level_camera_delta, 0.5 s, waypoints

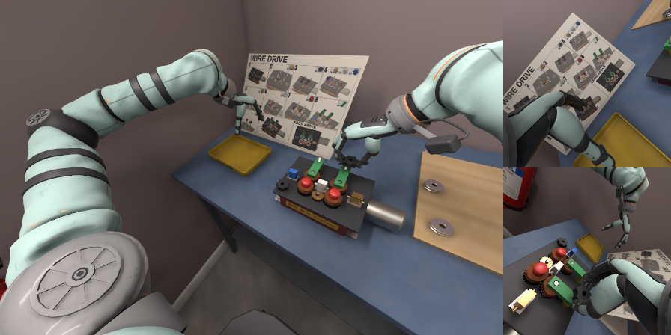R 185 284 278, 0 100 0, -78 0 63, 22, tips 13 20 104, 21 54 105, 6 56 105. L -43 272 463, 0 100 0, -73 0 -69, 81, tips 13 10 103, 20 -89 104, 5 -90 105. Base. Camera 414, -10 70 71, 99 13 0

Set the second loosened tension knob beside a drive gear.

R483504410500495500485t502520494i498489496m499490496 L500500500t500500500i500500500m500500500 B500500500
